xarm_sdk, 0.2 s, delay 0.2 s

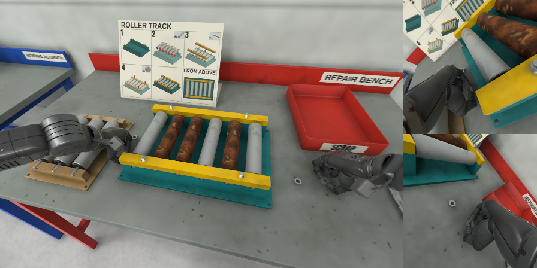R 485 -239 -10, 0 0 -100, 87 49 0, 5, tips 17 32 106, 18 59 107, 7 45 63, -10 43 56, -22 42 51. L 477 346 -9, 0 0 -100, -100 2 0, 5, tips 18 -32 106, 18 -59 108, 6 -45 62, -10 -43 56, -22 -42 50. Base. Camera 162 18 456, 69 16 -71, 20 -98 -3
right.set_servo_cartesian([485.4, -238.6, -9.7, 179.8, -0.2, 119.3])
right.set_gripper_position(43)
right.move_thumb(17.1, 32.1, 106.2)
right.move_index(18.3, 59.1, 107.3)
right.move_middle(6.7, 44.8, 63.0)
right.move_ring(-10.1, 43.2, 55.9)
right.move_little(-22.0, 42.2, 51.0)
left.set_servo_cartesian([477.1, 346.2, -9.4, -179.8, 0.2, -91.0])
left.set_gripper_position(41)
left.move_thumb(18.3, -32.4, 106.5)
left.move_index(18.1, -59.3, 108.1)
left.move_middle(6.5, -44.8, 62.5)
left.move_ring(-10.0, -42.8, 56.1)
left.move_little(-21.8, -41.6, 50.5)
base.move(0.0, 0.0, 0.0)

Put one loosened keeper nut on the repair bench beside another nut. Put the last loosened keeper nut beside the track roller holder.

right.set_servo_cartesian([485.1, -238.5, -14.5, 179.8, -0.2, 119.3])
right.set_gripper_position(0)
right.move_thumb(16.6, 34.6, 104.2)
right.move_index(19.6, 52.9, 104.7)
right.move_ring(-10.2, 43.4, 55.7)
right.move_little(-21.6, 42.3, 51.1)
left.set_servo_cartesian([477.4, 345.6, -13.6, -179.8, 0.2, -91.0])
left.set_gripper_position(0)
left.move_thumb(18.6, -37.2, 103.9)
left.move_index(19.1, -52.1, 104.8)
left.move_middle(6.5, -44.8, 62.4)
left.move_ring(-10.1, -43.0, 56.1)
left.move_little(-21.4, -41.7, 50.4)
